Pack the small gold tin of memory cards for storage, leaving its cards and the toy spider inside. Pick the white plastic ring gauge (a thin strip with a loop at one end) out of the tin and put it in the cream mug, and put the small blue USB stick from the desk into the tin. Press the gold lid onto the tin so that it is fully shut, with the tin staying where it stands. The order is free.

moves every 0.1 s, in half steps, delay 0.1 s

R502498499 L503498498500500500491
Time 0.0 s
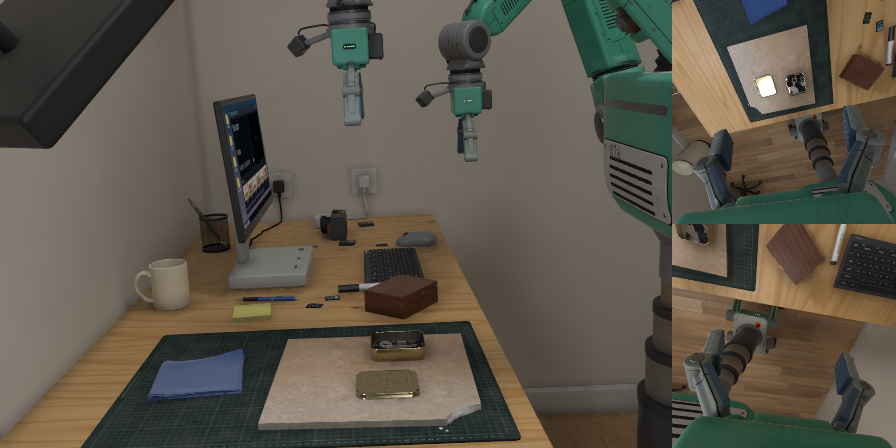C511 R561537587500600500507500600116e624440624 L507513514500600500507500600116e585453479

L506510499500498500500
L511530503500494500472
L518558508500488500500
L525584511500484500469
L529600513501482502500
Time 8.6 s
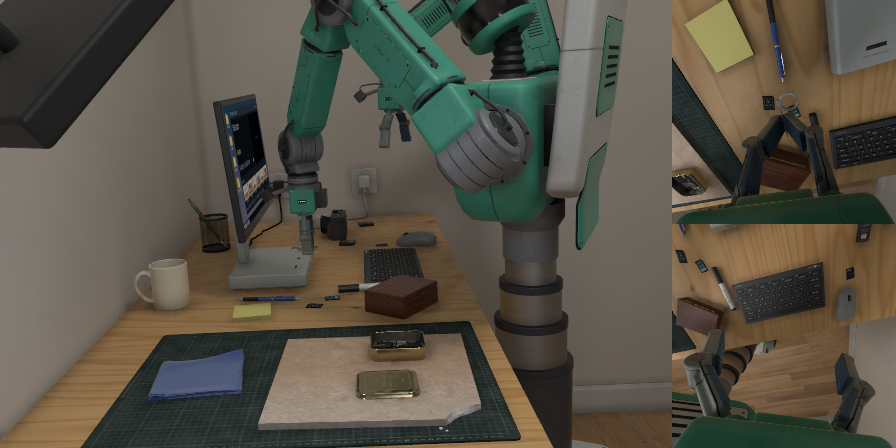C511 R533537663500600500545500589116e605440674 L480583607500600501509499600002e508461564

hold
hold
L501498497
hold
R501498497500500500496
R494504506501496502500 L495494484501506502500
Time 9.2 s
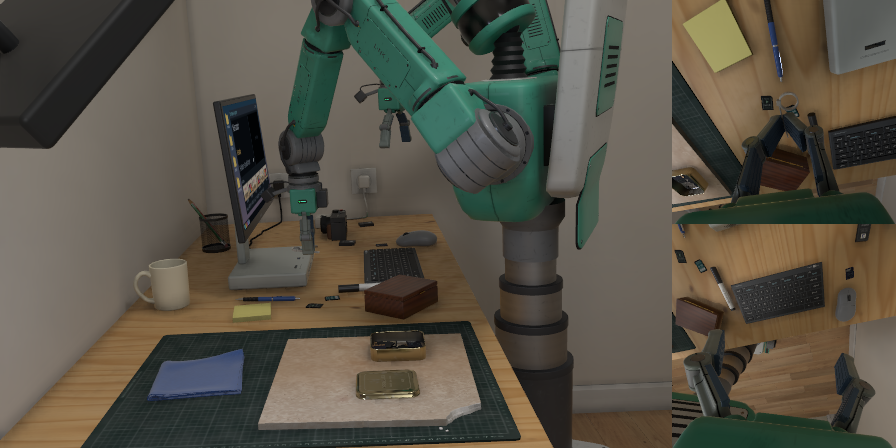C511 R533538664500600500545500589116e606440674 L480583607500600500509500600002e508461564

R482512517501492502486 L484490465501512502500
R466522536500486504500 L470486437504522502500
R452532552500480504479 L456484414504530502500
R442540560501476506500 L450482404503534505500
R440542563501474506489 L449480405503536505500
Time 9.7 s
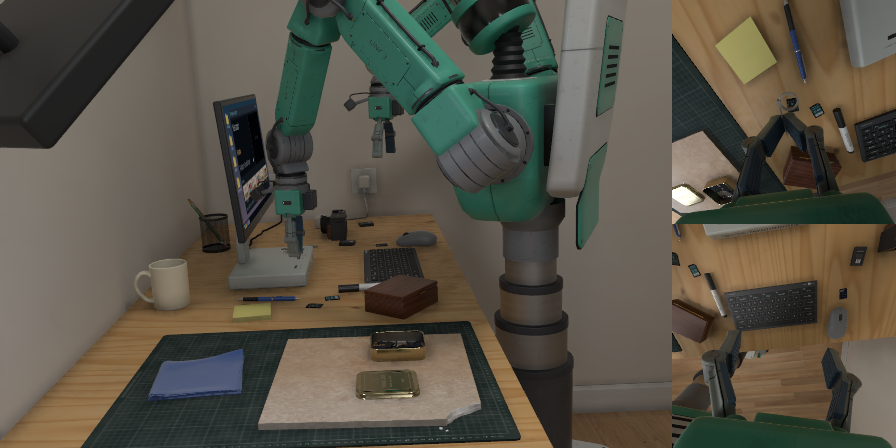C511 R523545675497600499532502595093e596445683 L472580590498600504530497595002e502457548

R441542565502474508500 L446480416503538505500
R441542565502474508490e451550559 L440482431503538505500
R441544565502474508500e453554558 L434484451501536506500
R440544568501474509489 L428486468501536506500
R440542568501472509500 L422488490503538505500
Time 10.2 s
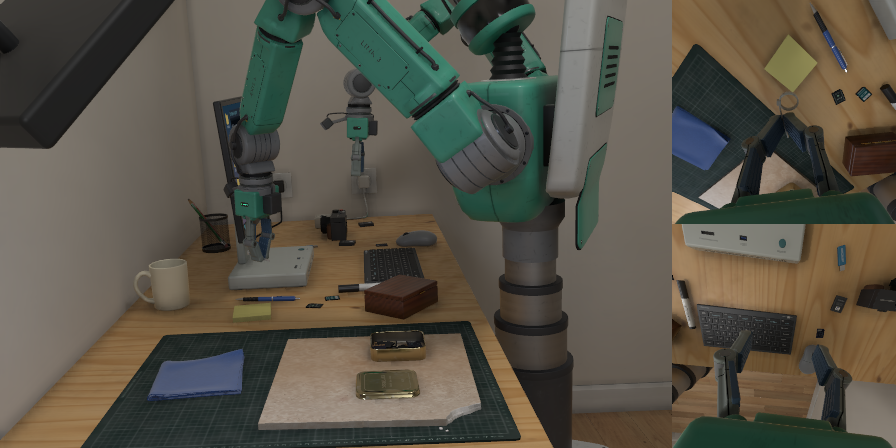C511 R507557692491600498508502600063e584458697 L455576574495600508560497580002e493458527

R442542567502474508490 L417490509504538507500
R442542567502474508500 L411494530504536507500e444558480
R442544567502474508489 L408494545504536507500
R441548565501472509500 L406496553505536504500
R442552560501472509494 L405496556506536506500
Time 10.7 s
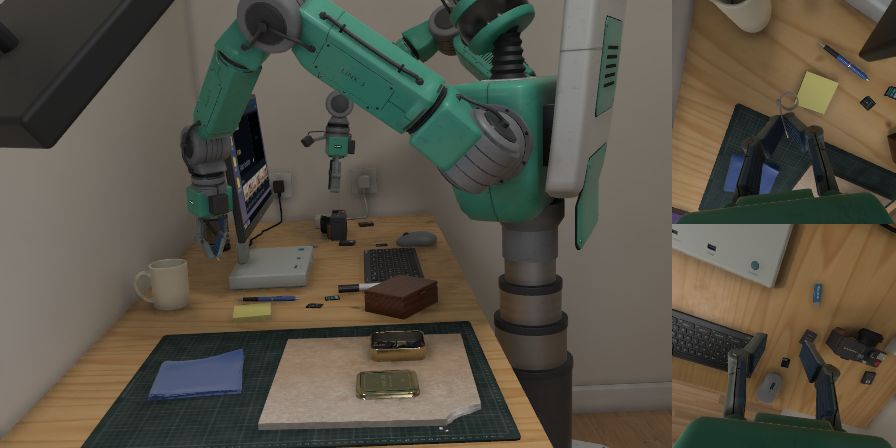C511 R491570710486599496483502599042e573475709 L431575582495599513584497554002e480473522

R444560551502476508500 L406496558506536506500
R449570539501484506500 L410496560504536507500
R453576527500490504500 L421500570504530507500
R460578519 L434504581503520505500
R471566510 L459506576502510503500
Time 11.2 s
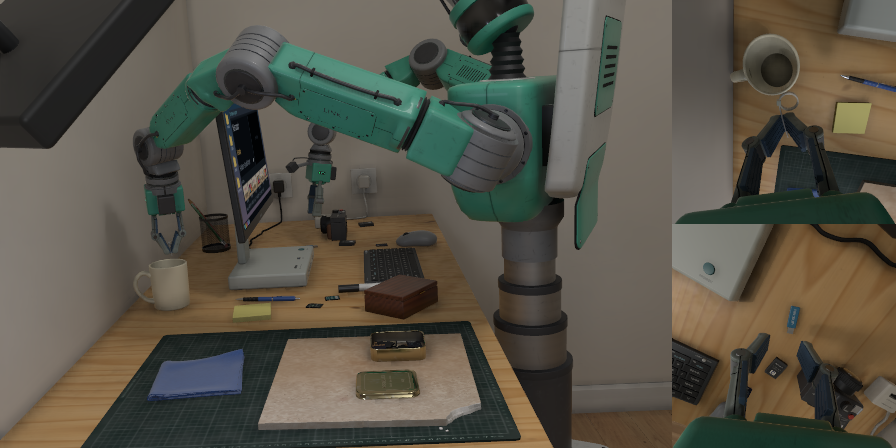C511 R477589720484598494470501595037e561495712 L407576600496598517596499529002e470494536

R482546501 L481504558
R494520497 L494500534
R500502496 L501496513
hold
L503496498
